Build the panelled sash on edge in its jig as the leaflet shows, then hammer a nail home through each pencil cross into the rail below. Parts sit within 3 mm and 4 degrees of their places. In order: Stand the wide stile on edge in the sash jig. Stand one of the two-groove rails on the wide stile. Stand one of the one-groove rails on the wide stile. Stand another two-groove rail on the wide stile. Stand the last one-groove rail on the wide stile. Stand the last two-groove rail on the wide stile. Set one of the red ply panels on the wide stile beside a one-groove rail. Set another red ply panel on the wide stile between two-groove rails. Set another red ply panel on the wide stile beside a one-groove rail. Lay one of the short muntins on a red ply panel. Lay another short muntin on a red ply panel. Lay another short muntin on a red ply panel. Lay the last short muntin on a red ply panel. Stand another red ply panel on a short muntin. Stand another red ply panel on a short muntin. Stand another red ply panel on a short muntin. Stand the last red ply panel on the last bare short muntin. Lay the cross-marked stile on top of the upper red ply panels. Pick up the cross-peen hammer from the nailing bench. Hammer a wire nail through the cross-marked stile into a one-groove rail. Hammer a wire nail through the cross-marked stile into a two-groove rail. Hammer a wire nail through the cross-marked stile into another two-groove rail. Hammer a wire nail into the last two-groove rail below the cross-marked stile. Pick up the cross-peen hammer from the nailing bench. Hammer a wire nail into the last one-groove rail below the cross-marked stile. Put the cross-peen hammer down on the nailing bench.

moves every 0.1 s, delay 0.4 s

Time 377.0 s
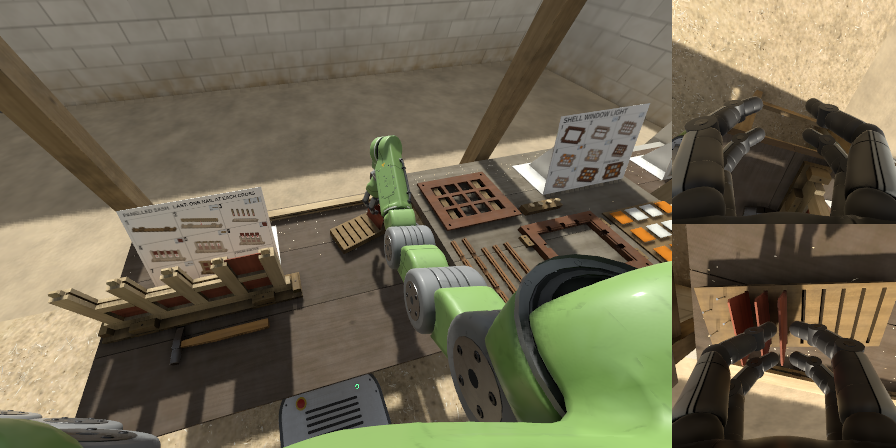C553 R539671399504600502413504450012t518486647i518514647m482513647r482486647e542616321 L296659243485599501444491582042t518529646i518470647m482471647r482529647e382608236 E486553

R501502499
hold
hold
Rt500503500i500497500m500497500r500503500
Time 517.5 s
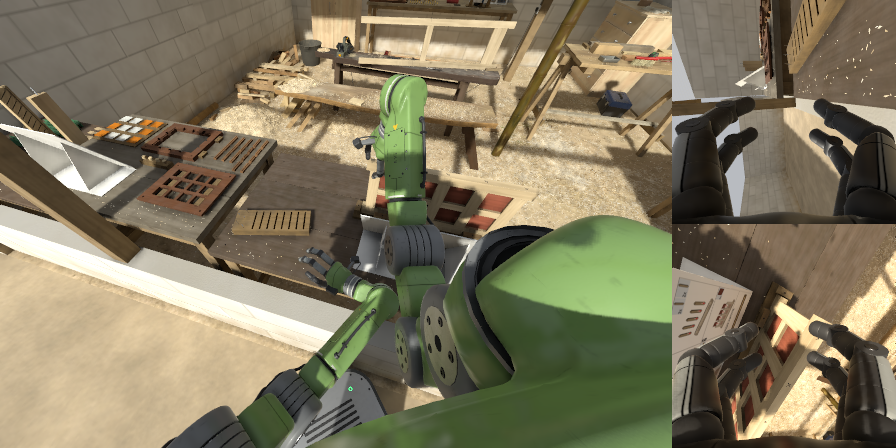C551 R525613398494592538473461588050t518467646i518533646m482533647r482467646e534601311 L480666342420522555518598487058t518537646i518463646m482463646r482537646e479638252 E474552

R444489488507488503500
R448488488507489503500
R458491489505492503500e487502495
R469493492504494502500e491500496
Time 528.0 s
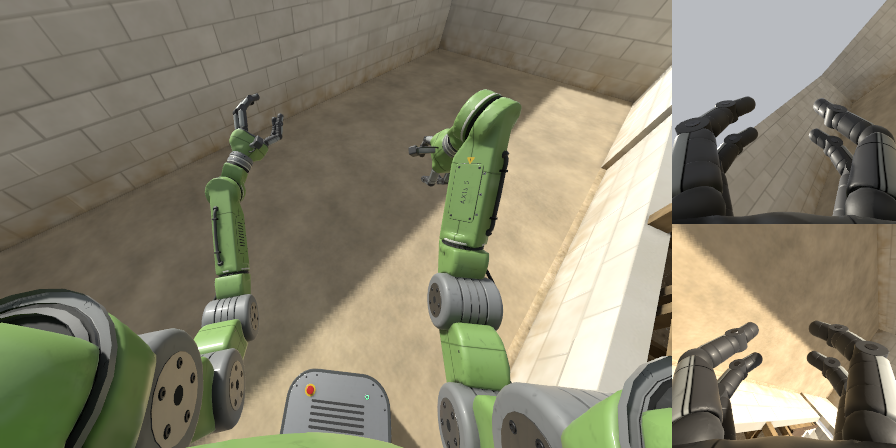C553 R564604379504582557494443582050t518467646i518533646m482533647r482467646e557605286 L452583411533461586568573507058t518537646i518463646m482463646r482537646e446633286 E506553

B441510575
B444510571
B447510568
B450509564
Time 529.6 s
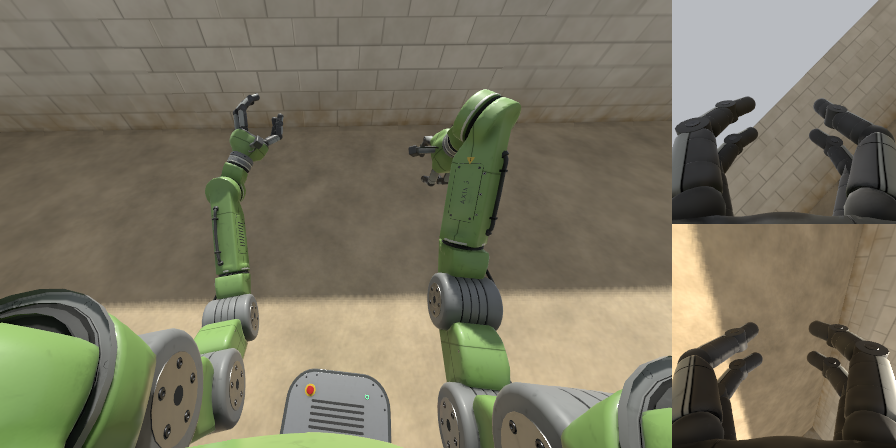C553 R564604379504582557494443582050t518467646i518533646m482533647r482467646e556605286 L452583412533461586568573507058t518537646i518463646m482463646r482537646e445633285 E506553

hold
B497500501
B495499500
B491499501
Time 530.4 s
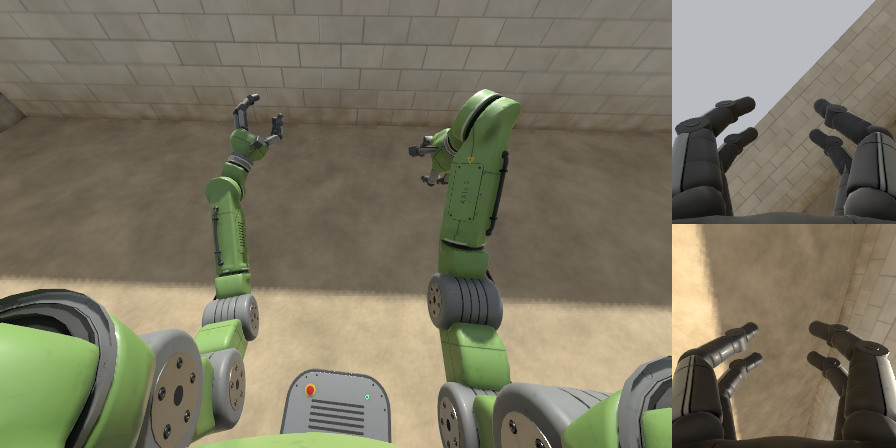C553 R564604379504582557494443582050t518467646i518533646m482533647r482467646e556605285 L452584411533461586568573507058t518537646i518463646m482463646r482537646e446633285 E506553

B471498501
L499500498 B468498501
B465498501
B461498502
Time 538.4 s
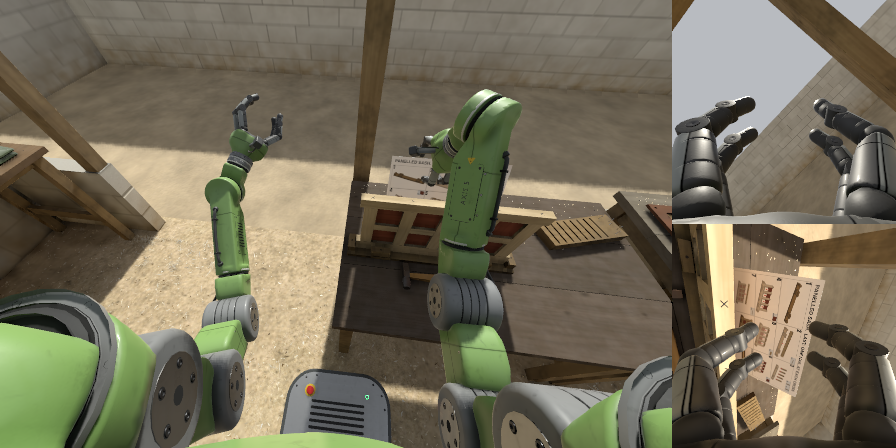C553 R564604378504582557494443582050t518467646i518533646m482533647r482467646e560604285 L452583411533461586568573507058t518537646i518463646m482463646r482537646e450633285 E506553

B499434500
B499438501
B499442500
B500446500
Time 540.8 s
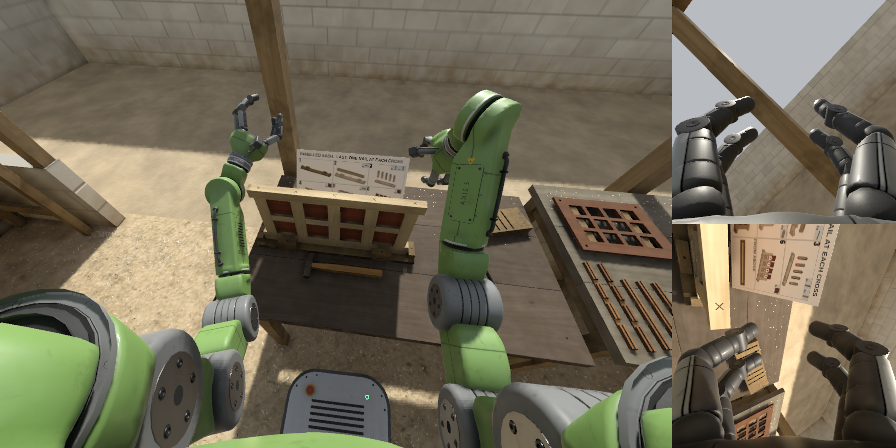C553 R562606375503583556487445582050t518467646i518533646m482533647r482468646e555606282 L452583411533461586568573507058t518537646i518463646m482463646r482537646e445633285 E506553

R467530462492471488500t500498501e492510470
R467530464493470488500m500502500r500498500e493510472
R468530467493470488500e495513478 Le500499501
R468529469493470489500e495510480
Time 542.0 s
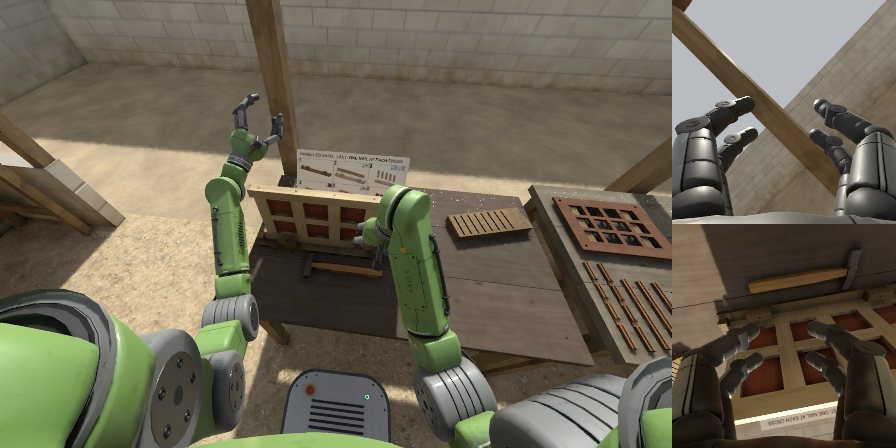C553 R523641337494595531401491511048t518468647i518532647m482532647r482468647e547618253 L452583411533461586568573507058t518537646i518463646m482463646r482537646e446632286 E506553

R477528505496469494500
R478527509496469495500
R479527512496469495500
R480527515496469495500
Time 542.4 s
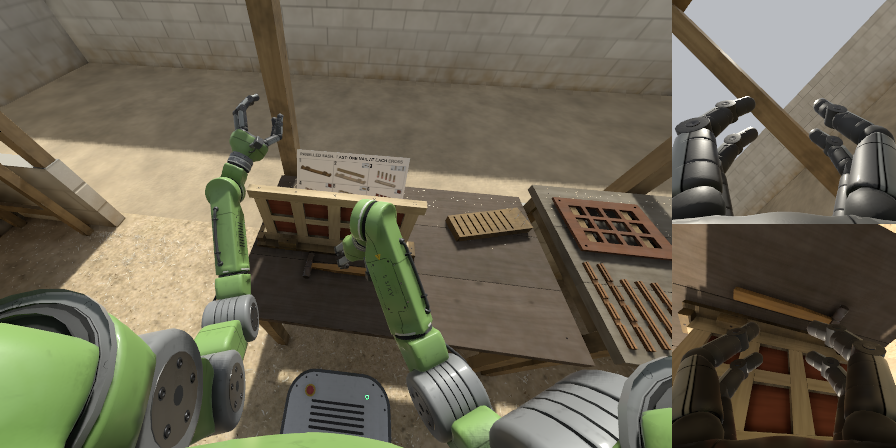C553 R513653334494598521405501468048t518468647i518532647m482532647r482468647e544619256 L452583411533461586568573507058t518537646i518463646m482463646r482537646e446632286 E506553

R482526518496469496500
R483526520496469496500
R485525521496470497500
R487523521496471497500
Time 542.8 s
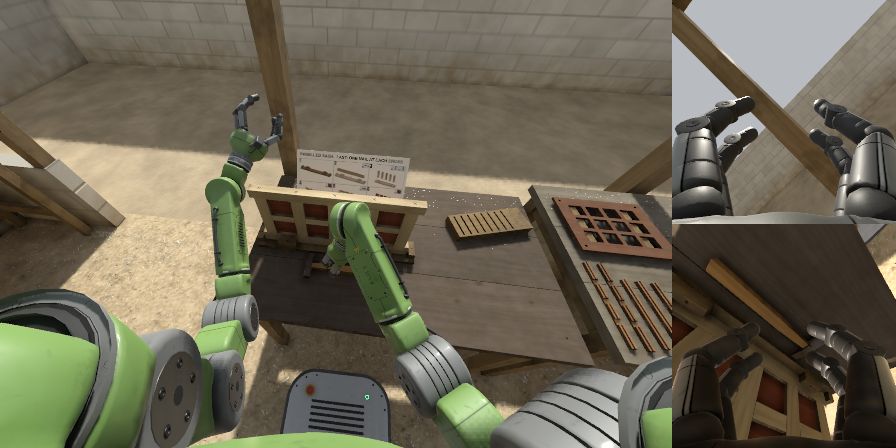C553 R503665338496599512429505430048t518468647i518532647m482532647r482468647e539619264 L452584411533461586568573507058t518537646i518463646m482463646r482537646e446632285 E506553

R490518518497477498500
R493513513498483499500
R497506506500491500500
hold
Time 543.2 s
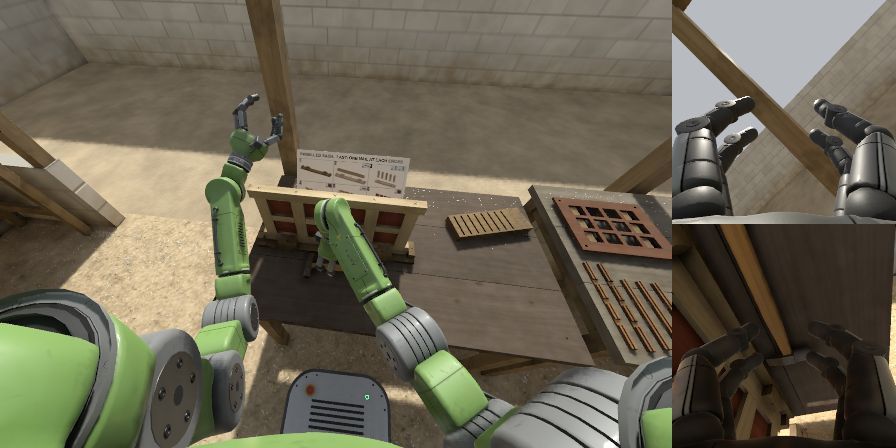C553 R496676346499600503465502406048t518468647i518532647m482532647r482468647e532616277 L452584411533461586568573507058t518537646i518463646m482463646r482537646e446632285 E506553

hold
hold
hold
R501500500
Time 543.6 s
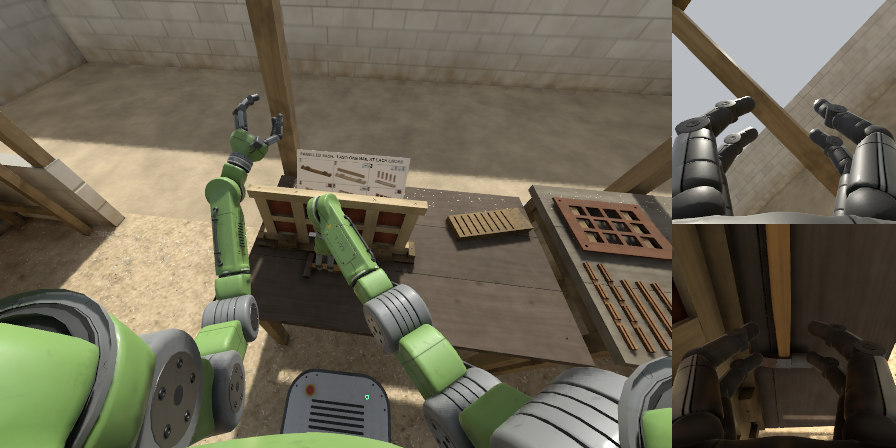C553 R494681350500600499486499401048t518468647i518532647m482532647r482468647e529615282 L452584411533461586568573507058t518537646i518463646m482463646r482537646e446632285 E506553

R501507500
R500521500500499500500
R500530500
R500529500
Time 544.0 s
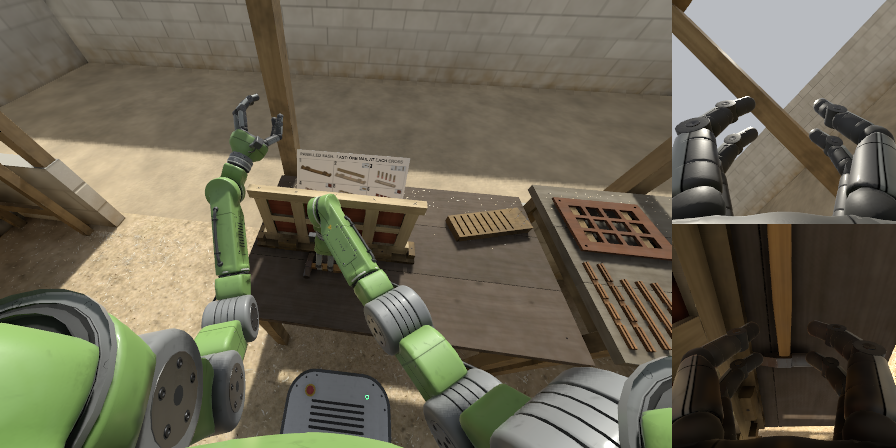C553 R494681351500600500486500401048t518468647i518532647m482532647r482468647e529615282 L452584411533461586568573507058t518537646i518463646m482463646r482537646e446632285 E506553

R500526500
R501524499
R501518499
hold
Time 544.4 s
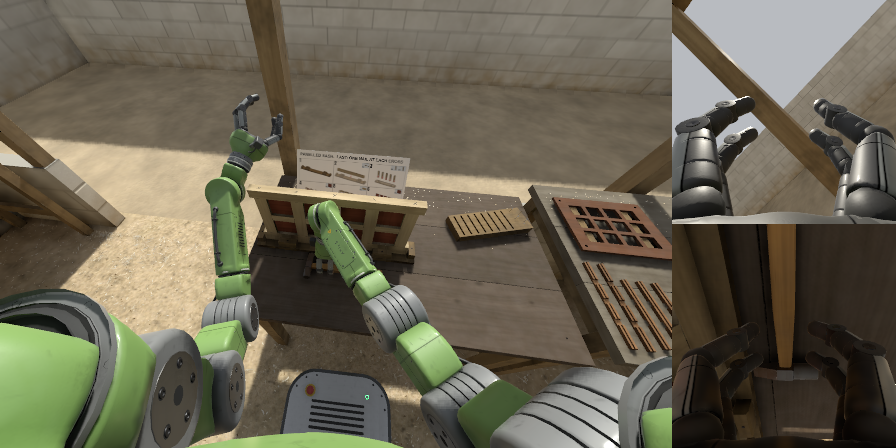C553 R494690351500600499487500401048t518468647i518532647m482532647r482468647e529617283 L452584411533461586568573507058t518537646i518463646m482463646r482537646e446632285 E506553

hold
hold
hold
hold
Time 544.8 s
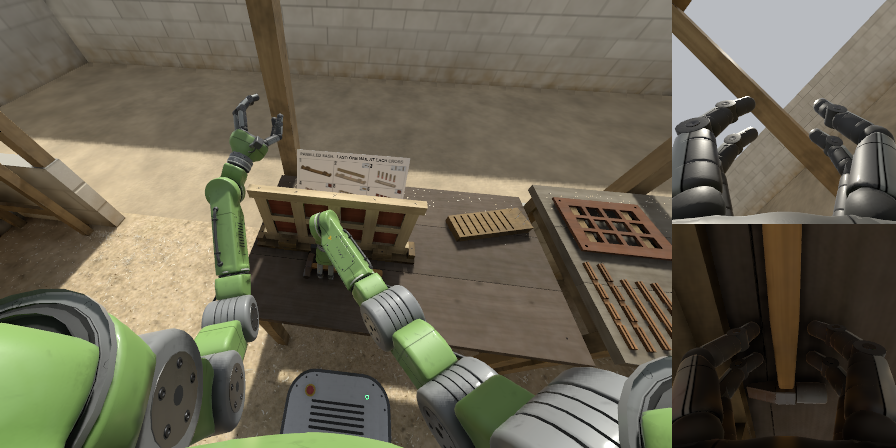C553 R493699351500600500487500401048t518468647i518532647m482532647r482468647e528620284 L452584411533461586568573507058t518537646i518463646m482463646r482537646e446632285 E506553

R502500499
hold
Rm500499500
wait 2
Rt500506500i500495500m500495500r500505500
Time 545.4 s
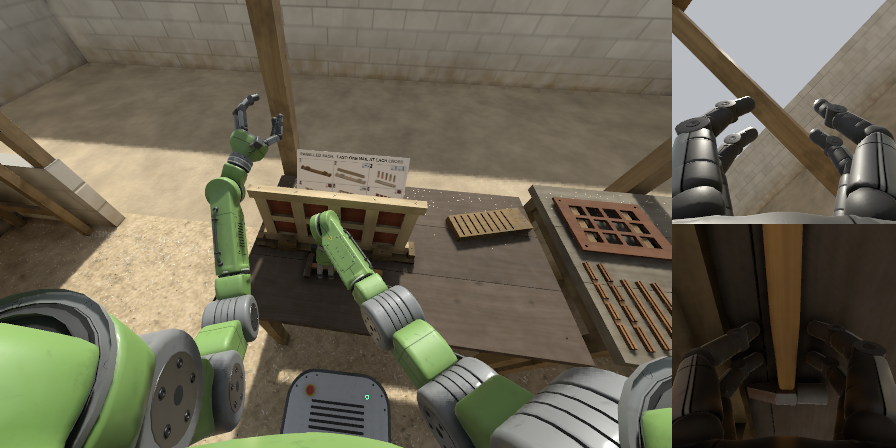C553 R494699351500600500487500401048t518468647i518532647m482532647r482468647e529620284 L452584411533461586568573507058t518537646i518463646m482463646r482537646e446632285 E506553

hold
Rt500506500i500495500m500495500r500505500
Rt500506500i500495500m500495500r500505500
Rt500506500i500495500m500495500r500505500
Rt500506500i500495500m500495500r500505500
Rt500506500i500495500m500495500r500505500
Rt500506500i500495500m500495500r500505500
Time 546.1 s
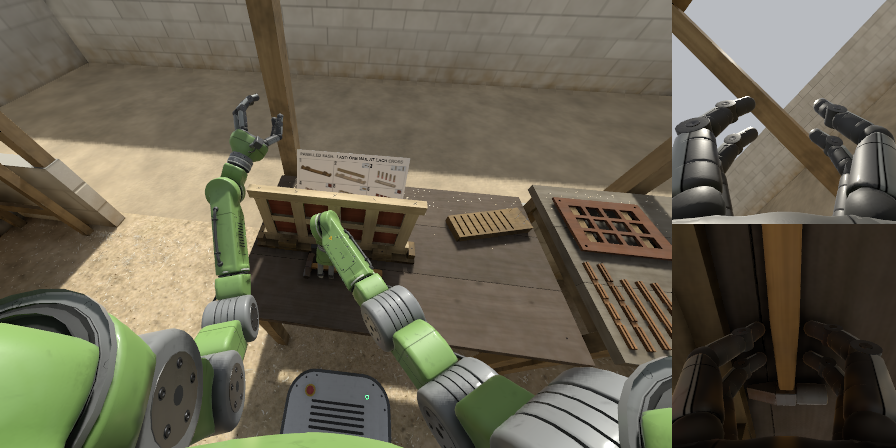C553 R494699351500600500487500401037t518475647i518527647m482528647r482473646e529620284 L452584411533461586568573507058t518537646i518463646m482463646r482537646e446632285 E506553

Rt500506500i500495500m500495500r500505500
Rt500501499i500499500m500495500r500505500
Rm500499500r500505500
Rr500505500
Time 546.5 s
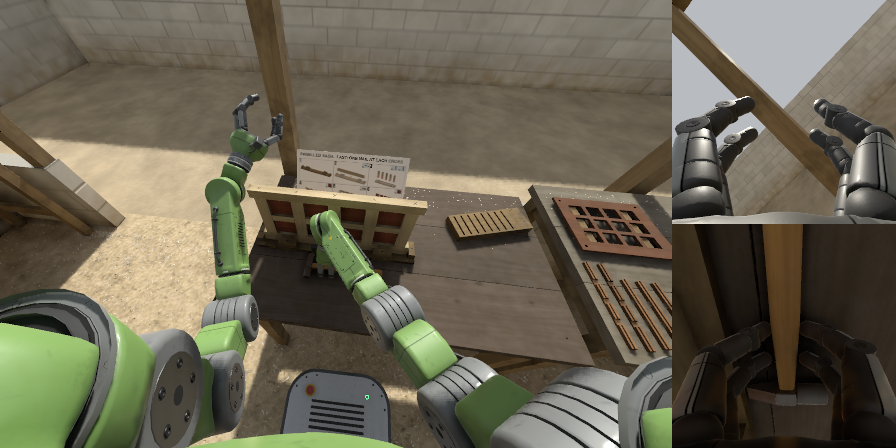C553 R494699351500600500487500401025t518482647i518523647m482523647r482479646e529620284 L452584411533461586568573507058t518537646i518463646m482463646r482537646e446632285 E506553

Rt500503499i500497499m500497499r500501499
Rt500516494i500478491m500478491r500519491 Lt500502501i500498501m500498501r500502501
Rt500527487i500462480m500462480r500534480 Lt500511503i500489503m500489503r500511503
Rt500533481i500454472m500455471r500542471 Lt500523503i500476503m500476503r500524503
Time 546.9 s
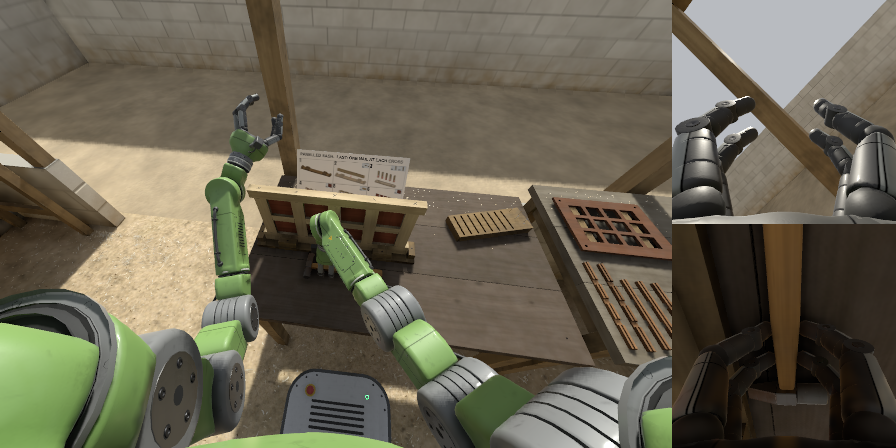C553 R494699351500600500487500401024t518482647i518522647m482521647r482484647e529620284 L452584411533461586568573507058t518537646i518463646m482463646r482537646e446632285 E506553

Lt500528501i500469500m500469500r500531500
Ri500456473m500456472r500541472 Lt500525497i500475497m500474497r500526497
Lt500514497
Lt500507498i500494498
hold
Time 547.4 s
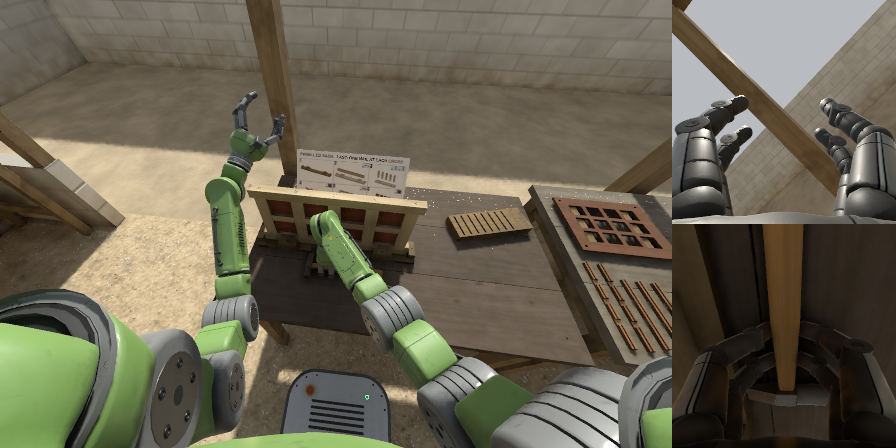C553 R494699351500600500487500401019t518485646i518520646m482518646r482486645e529620284 L452584411533461586568573507092t518555650i518446650m482446650r482554650e446632285 E506553

Lt500501500
R501491499e500494501 Lt500499500e500501501
R501478499 Lt500499500
R499465499501500501500
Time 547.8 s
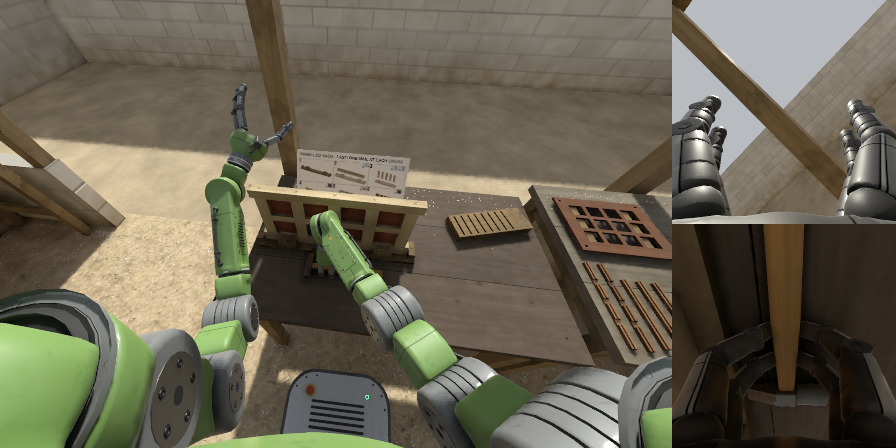C553 R494699351500600500487500401019t519485646i518520646m482518646r482486645e529620284 L452584411533461586568573507126t518574647i518427647m482426647r482574646e446632285 E506553

R498456499503499501500
R496449500506497501500
R493441500510496501500
R491436500512495502500
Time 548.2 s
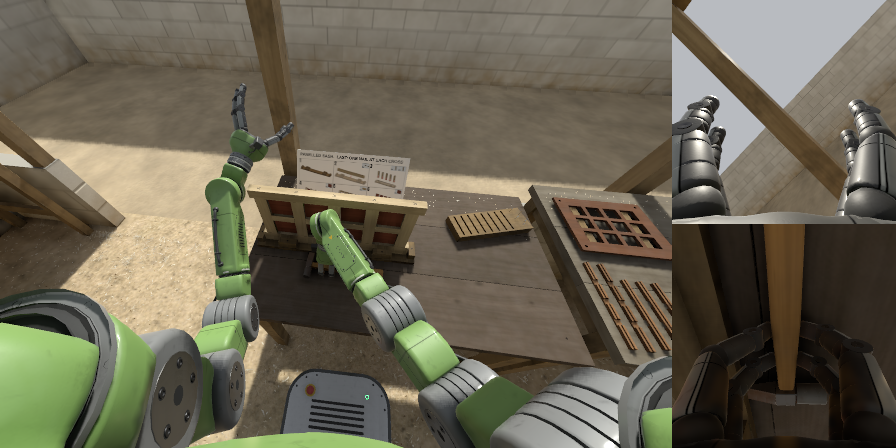C553 R494694351500600500486500401019t519485646i518520646m482518646r482486645e529618282 L452584411533461586568573507126t518574647i518426647m482426647r482574646e446633285 E506553

R490433500513495502500
R490433501513495502500
R490433500513495502500e499482491 Le500501501
R490433500513495502500e499481492
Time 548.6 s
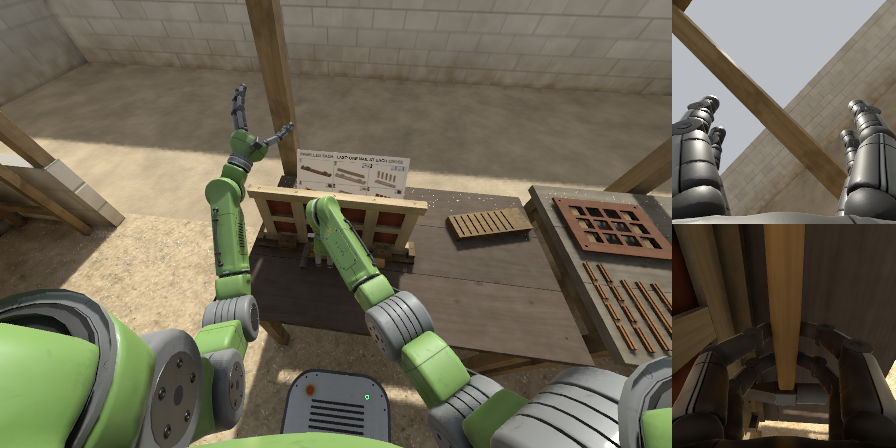C553 R492673351499599511490511401019t519485646i518520646m482518646r482486645e530614276 L452584411533461586568573507126t518574647i518426647m482426647r482574646e446633285 E506553

R490433500513495502500
R490433501514495502500e495488500
R490434500514495502500e492490501
R488434502514495502500e490490503
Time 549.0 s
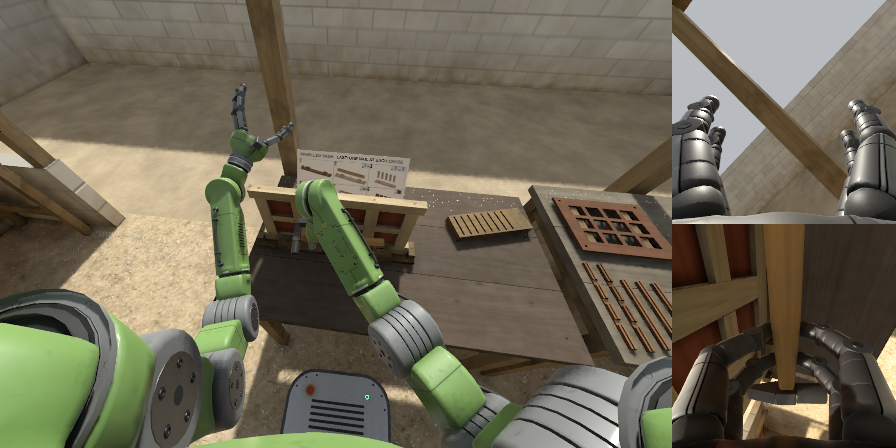C553 R488647352495596529497529404019t519485646i518520646m482518646r482486645e531608271 L452584411533461586568573507126t518574647i518426647m482426647r482574646e446633285 E506553

R485436504515495502500e489488504
R482438508518495503500
R479440510520496504500
R476441512521496504500
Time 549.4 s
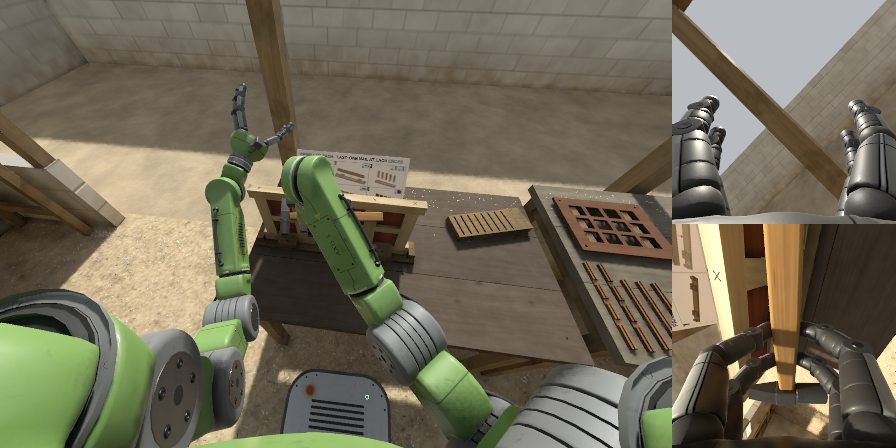C553 R483620354491588546503547412019t519485646i518520646m482518646r482486645e528603271 L452583411533461586568573507126t518574647i518426647m482426647r482574646e446633286 E506553

R474443514522496504500
R473444515522496505500
R473445515522497505500
R474444515522497505500
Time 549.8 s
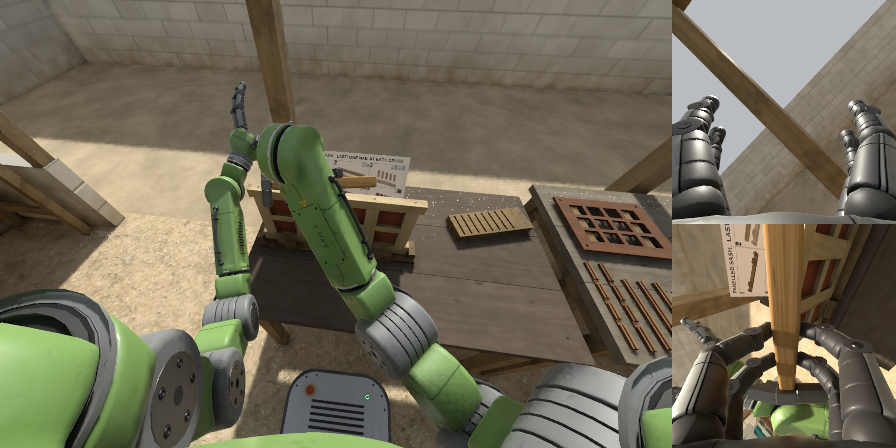C553 R474594358484573566506568427019t519485646i518520646m482518646r482486645e522598273 L452583411533461586568573507126t518574647i518426647m482426647r482574646e446633286 E506553

R473445515522496504500
R473444515523495504500
R473445515523496505500
R474445515523496505500
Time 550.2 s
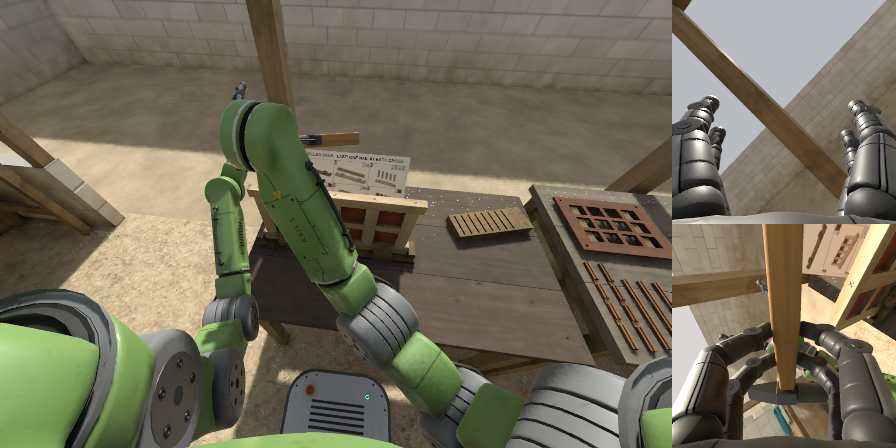C553 R463571366478550584505587450019t518485646i518520646m482518646r482487645e514595275 L452583411533461586568573507126t518574647i518426647m482426647r482574646e446633285 E506553

R475447514522496505500
R478454512519496504500
R483464509515497503500
R490477505510498502500
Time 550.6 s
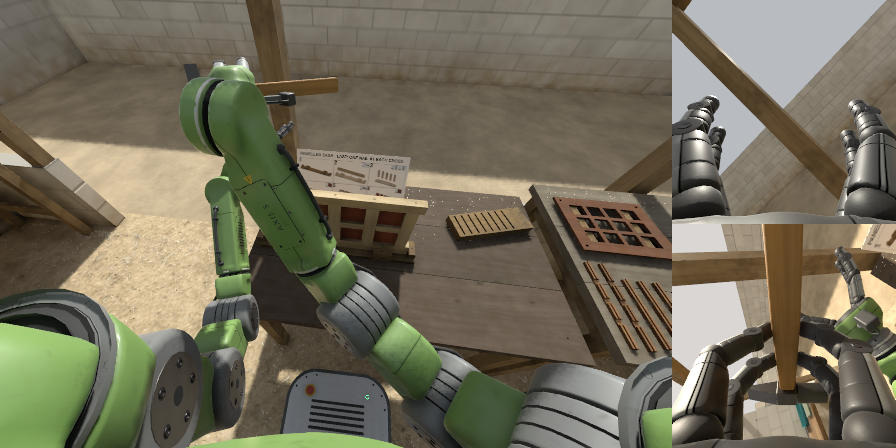C553 R451548373471521593503598479019t518485646i518520646m482518646r482487645e507591279 L452583411533461586568573507126t518574647i518426647m482426647r482574646e446633285 E506553

R497489501
hold
hold
hold
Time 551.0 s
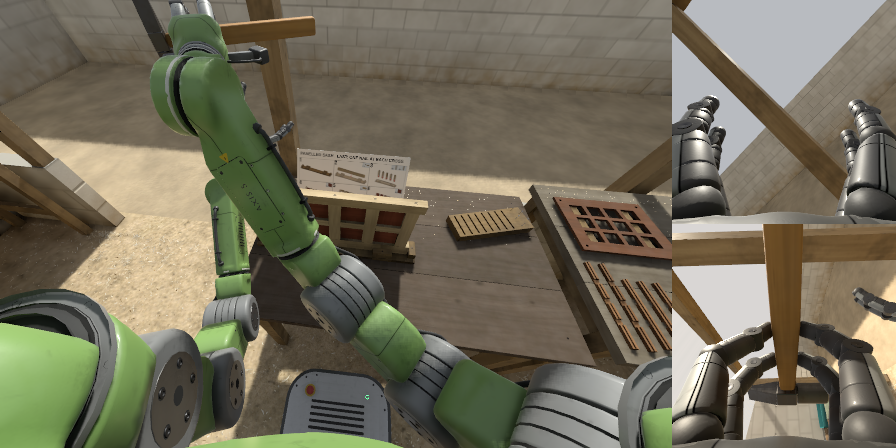C553 R442530378467497594500600503019t518485646i518520646m482518646r482487645e503587283 L452583411533461586568573507126t518574647i518426647m482426647r482574646e447633285 E506553

hold
L515502501497504498500t500497500i500503500m500503500r500497500
R501498499500500502500 L531505504493508495500t500492500i500508500m500509500r500491500e506493504
L547507506490511493500t500488500i500512500m500512500r500488500
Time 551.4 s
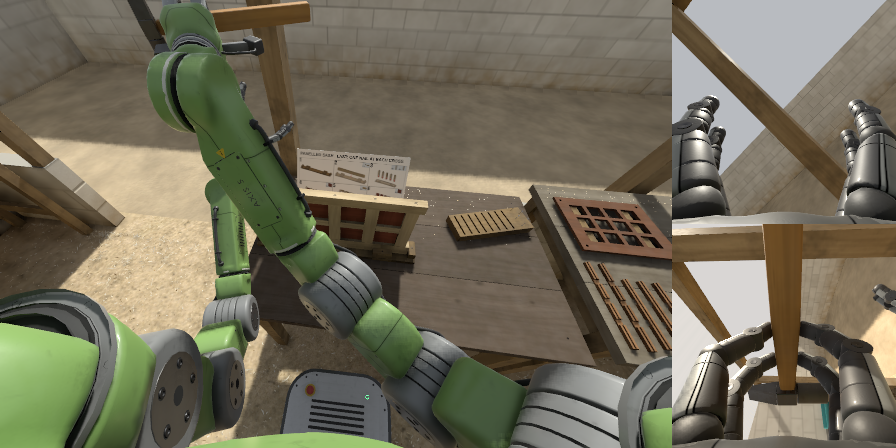C553 R442529379466495594499600505019t518485646i518520646m482519646r482487645e503587283 L452583411533461586568573507126t518574647i518426647m482426647r482574646e446633285 E506553

R503498498 L555509507488513492500t500490500i500511500m500511500r500488500
L560512506486514491500t500492500i500511500m500511500r500488500
L562511504485515491500t500495500i500511500m500511500r500488500
L562512501484514492500t500495500i500511500m500511500r500488500
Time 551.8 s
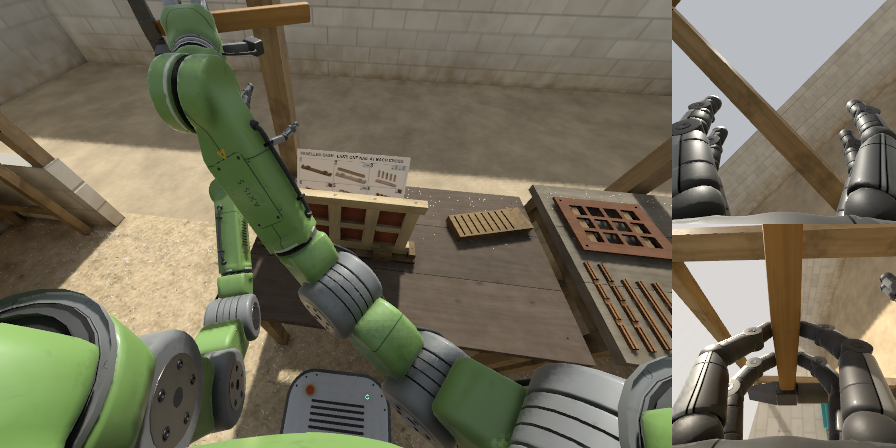C553 R442530379466495594498600505019t518485646i518520646m482519646r482487645e504587283 L460586412537465586572570498119t518568647i518432647m482433647r482568647e449632286 E506553

L561512499484513492500t500494500i500511500m500511500r500488498
L561512495484513493500t500493500i500511496m500511495r500488493
L561512493483512493500t500492500i500511491m500512491r500487488
L561512490483511494500t500491499i500512485m500512485r500488486
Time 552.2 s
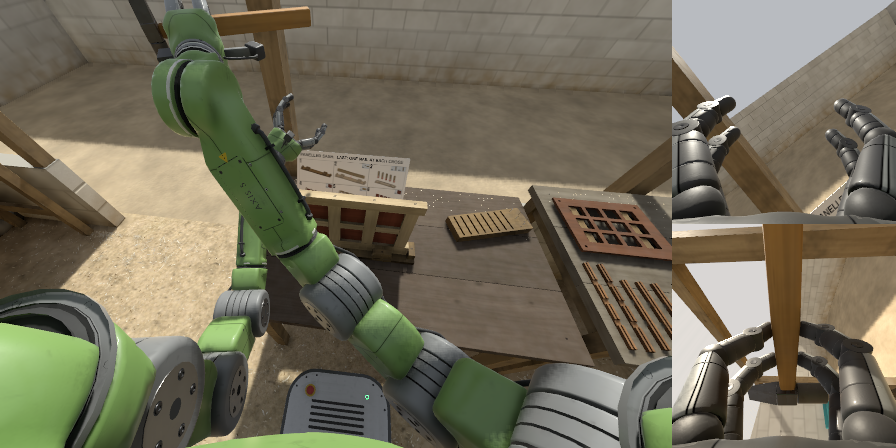C553 R442531379466495594498600505019t518485646i518520646m482519646r482487645e503588283 L485591415550476583577557470095t518557647i518446647m482447647r482552647e454628289 E506553

L561512488483511494500t500491495i500511487m500511488r500489490
L560512484482510494500t500491492i500511493m500510493r500490496
L558512482482509495500t500491489i500511498m500510498r500490499
L556512480482508496500t500488489i500511500m500511500r500488500
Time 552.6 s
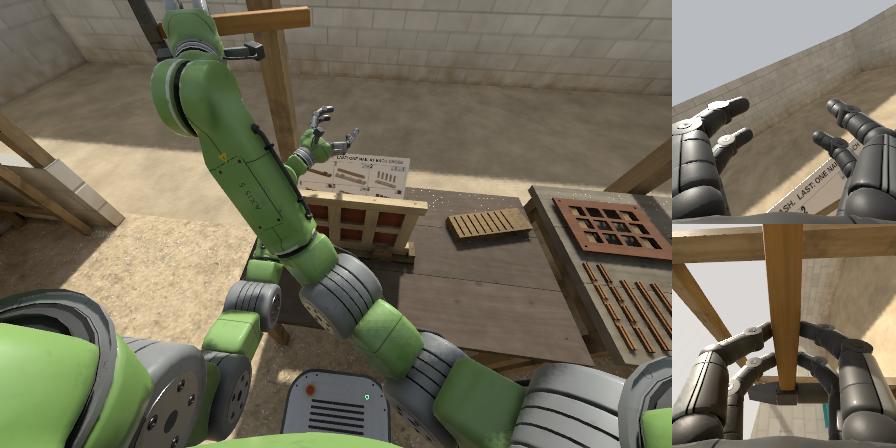C553 R441531379466495594498600505019t518485646i518520646m482519646r482487645e503588283 L510597414562488578575538446070t518548647i518462641m482462640r482535638e461624291 E506553

L552511479483508496500t500490492i500512500m500512500r500490500
R501498498 L542509481486506497500t500492496i500506500m500505500r500495500
L530506486490504499500t500493498i500506499m500506499r500496499
L517502491t500490500r500498500
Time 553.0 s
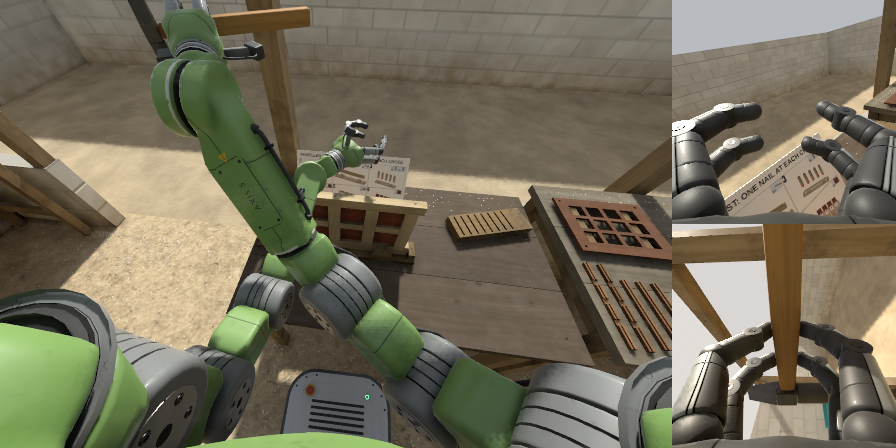C553 R441531379466495594498600505019t518485646i518520646m482519646r482487645e503588283 L534603408572501570569516429044t518535637i518475631m482475631r482523631e468619292 E506553

L506500496499501500500t500494499i500501499m500501499
Lt500495498i500509496m500509496r500491496
L500499499500500500500t500499500i500501500m500501500r500499500
Lt500499500i500501500m500501500r500499500
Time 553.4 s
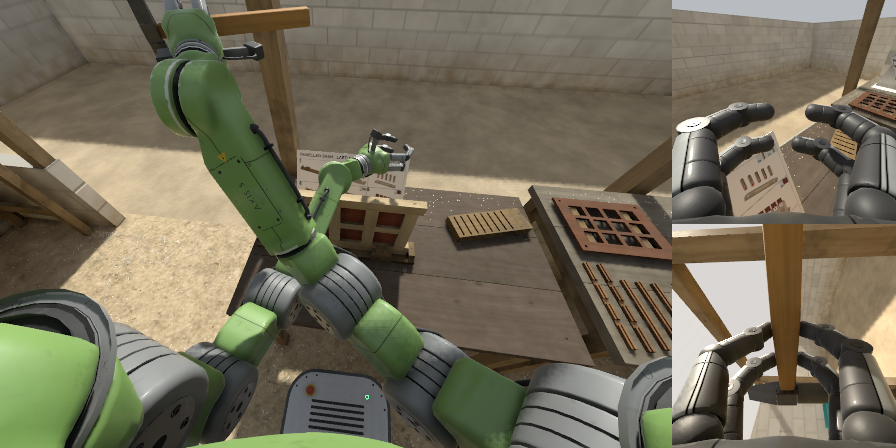C553 R441530379466495594498600505019t518485646i518520646m482519646r482487645e503588283 L550607402577510563564501423023t518524631i518484631m482484631r482515631e472616292 E506553

Lt500492497i500507496m500507496r500494496
Lt500497500i500498501m500498501r500503501
Lt500498501i500496502
L501498498
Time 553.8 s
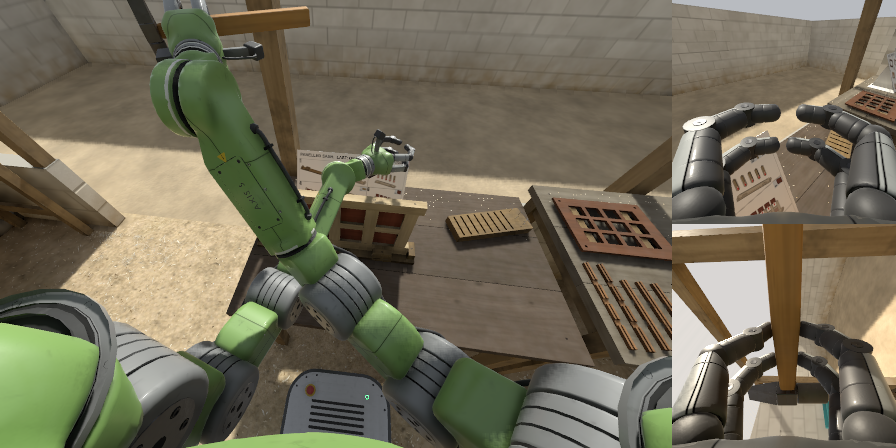C553 R441531379466495594498600505019t518485646i518520646m482519646r482487645e503588283 L550607402577510563564500423013t518518630i518489629m482489629r482511629e473616292 E506553

L502497498
hold
hold
hold
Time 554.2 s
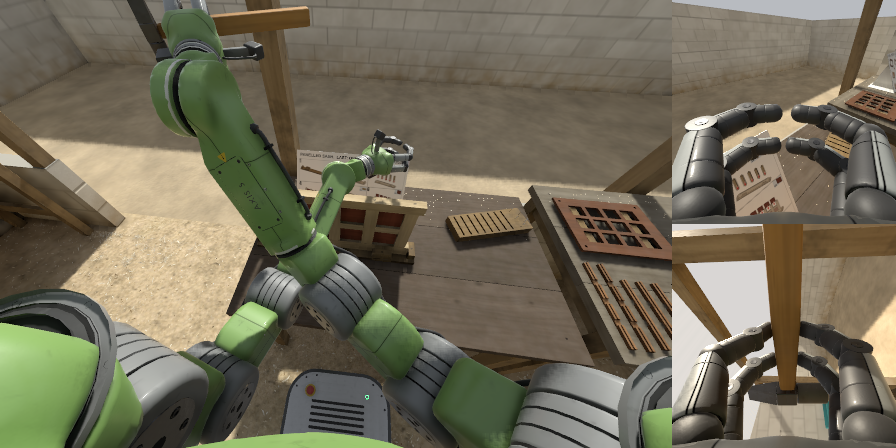C553 R441530379466495594498600505019t518485646i518520646m482519646r482487645e503588283 L550607401577511563564500423010t518514630i518488630m482488630r482513630e472616292 E506553

B500498500
B500493500
B501485499
B502476499
B502468499
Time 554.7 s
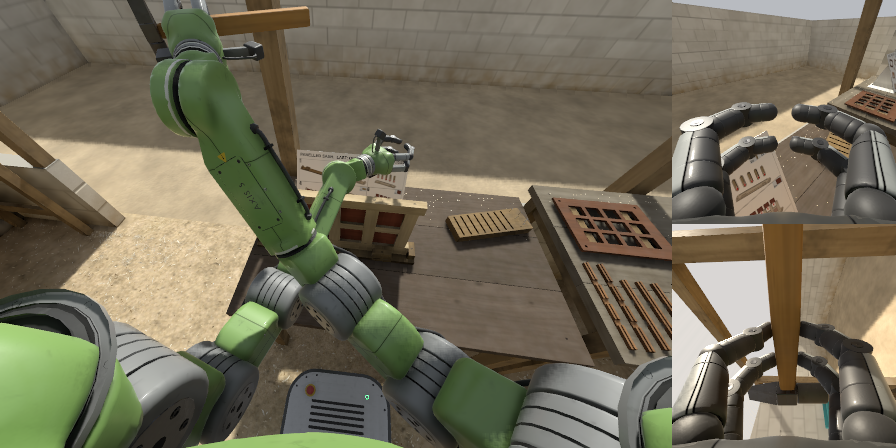C553 R441530379466495594498600505019t518485646i518520646m482519646r482487645e503588283 L550607401577511563564500423012t518514630i518486630m482486630r482514631e473616292 E506553

B502460499
B503454498
B503447498
B503442498
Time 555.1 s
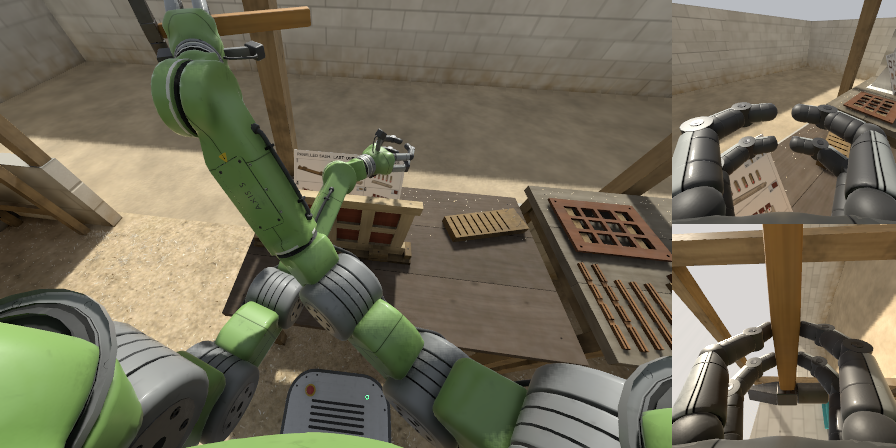C553 R442531379467495594498600505019t518485646i518520646m482519646r482487645e507588283 L552606401577510563563500423012t518514630i518486630m482486630r482514631e477616292 E506553

B504437497
B504433497
B504430497
B504427497
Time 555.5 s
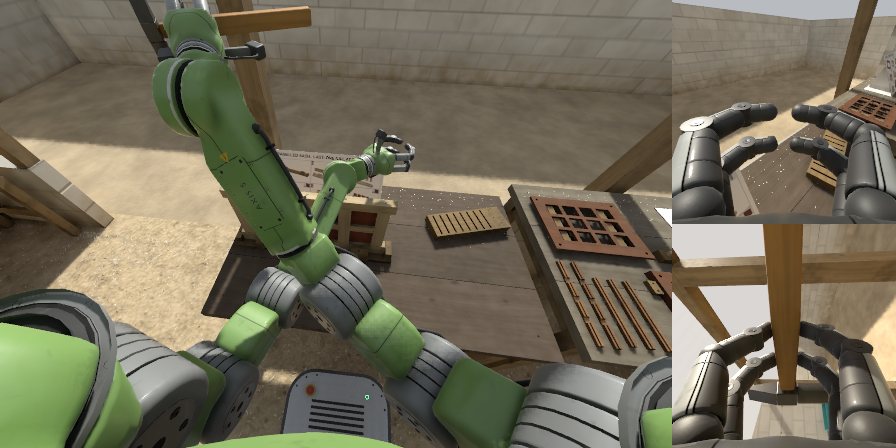C553 R442531379467495594498600505019t518485646i518520646m482519646r482487645e507588282 L551607401577511563564500423012t518514630i518486630m482486630r482514631e476616292 E506553

B505427497
B504427497
B504428497
B504429497
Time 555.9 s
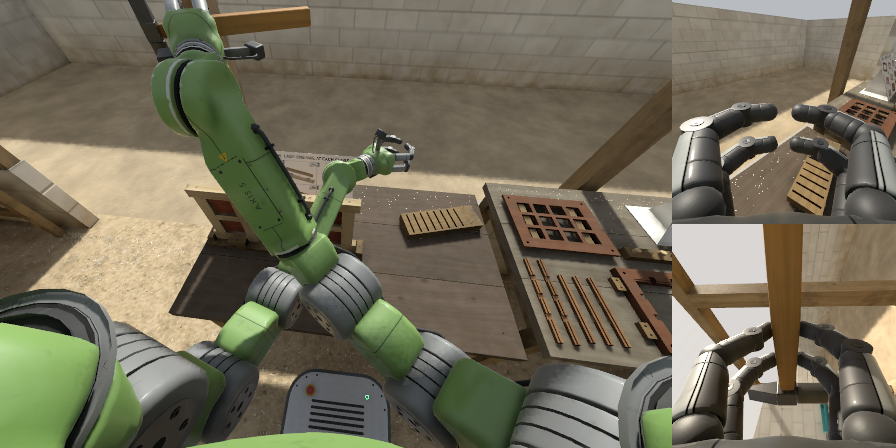C553 R442531379467495594498600505019t518485646i518520646m482519646r482487645e507588282 L551607401577511563564500423012t518514630i518486630m482486630r482514631e477616292 E506553

B504432498
B504436498
B504440498
Rt500531482m500456471r500540473 B503446498
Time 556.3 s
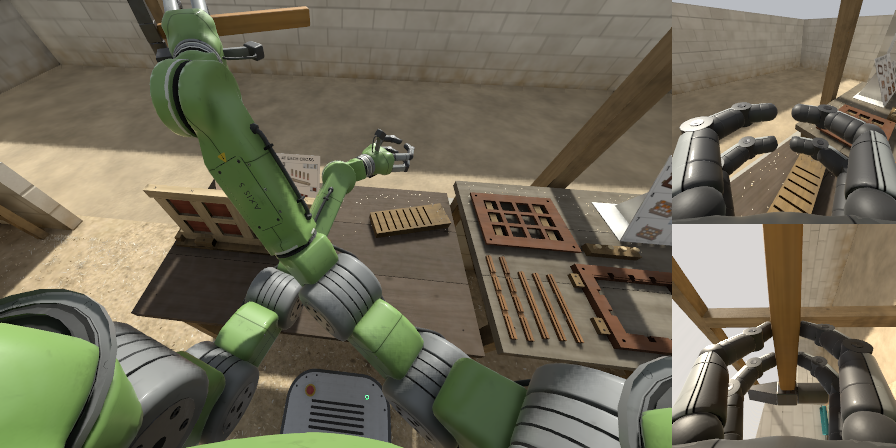C553 R441531379466495594498600505019t518485646i518520646m482519646r482487645e507588282 L550607401577511563564500423012t518514630i518486630m482486630r482514631e476616292 E506553

B503452498
B502459498
B502466498
B501474499
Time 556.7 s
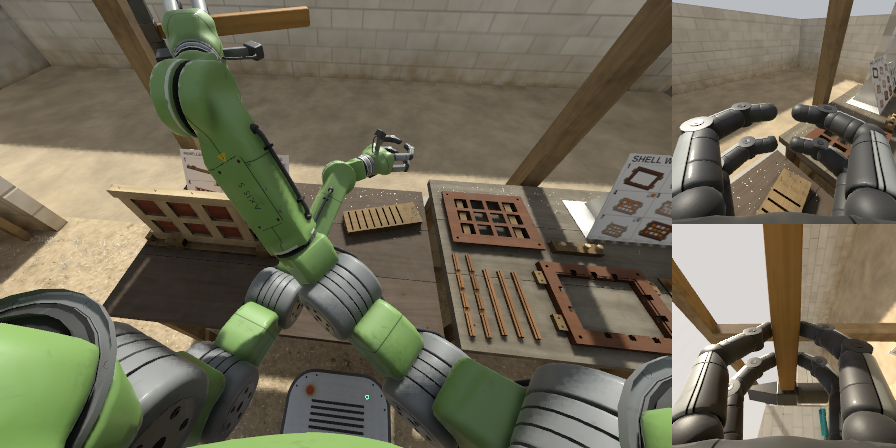C553 R441530379466495594498600505019t518485646i518520646m482519646r482487645e505588283 L550607401577511563564500423012t518514630i518486630m482486630r482514631e474616292 E506553

B501482500
B501491500
hold
hold
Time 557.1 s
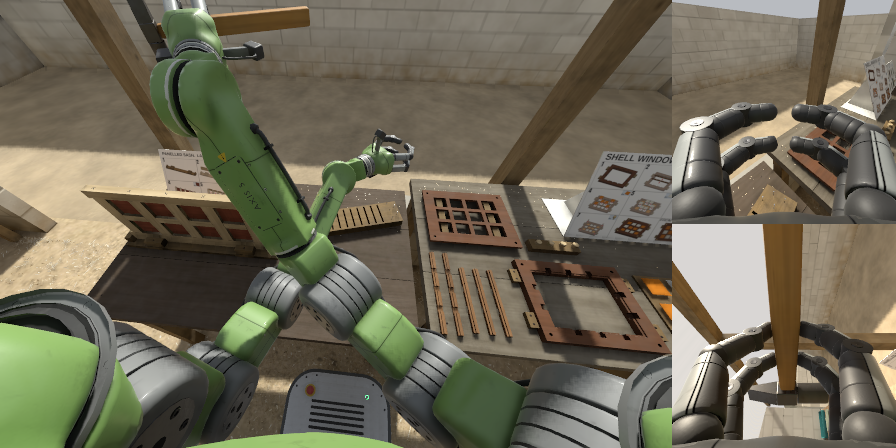C553 R441530379466495594498600505019t518485646i518520646m482518646r482487645e503588283 L550607401577511563564500423012t518514630i518486630m482486630r482514631e473616292 E506553

R497499499500500500500
hold
hold
hold
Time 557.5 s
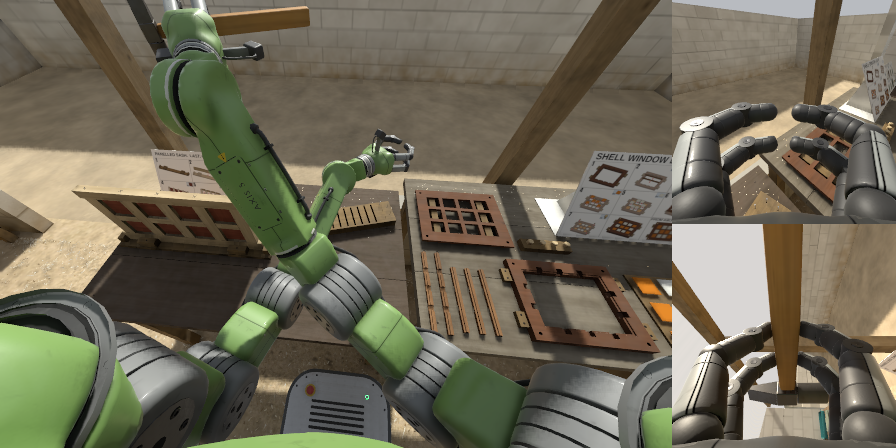C553 R441530379466495594498600505019t518485646i518520646m482518646r482487645e502588283 L550607401577511563564500423012t518514630i518486630m482486630r482514631e472616292 E506553

R503498498
R501499498
hold
hold
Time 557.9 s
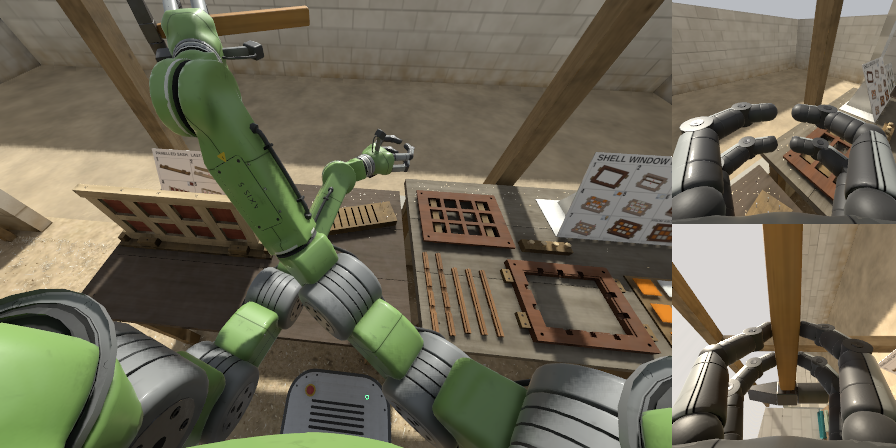C553 R441530379466495594498600505019t518485646i518520646m482518646r482487645e503588283 L550607401577511563564500423012t518514630i518486630m482486630r482514631e473616292 E506553

R501499498
R502502498e500503501 L502503498e500503501
R502508498e500509501 L502509498e500510501
R502515498e500516502 L501516498e500517502
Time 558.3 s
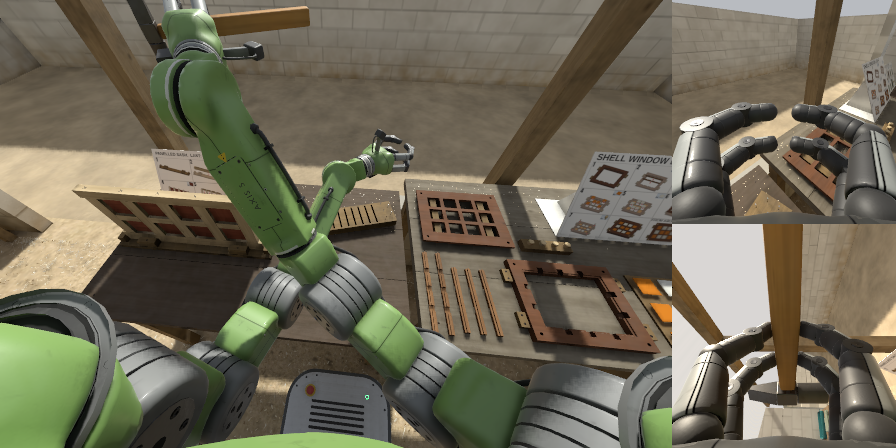C553 R441531379466495594498600505019t518485646i518520646m482518646r482487645e503588283 L550607401577511563564500423012t518514630i518486630m482486630r482514631e473616292 E506553

R501521499e500521501 L500521499e500521501
R501525499e501525500 L500527499e500523501
R501525498e501525500 L501526499e500524501
R502524498e501525501 L501524498e500524501
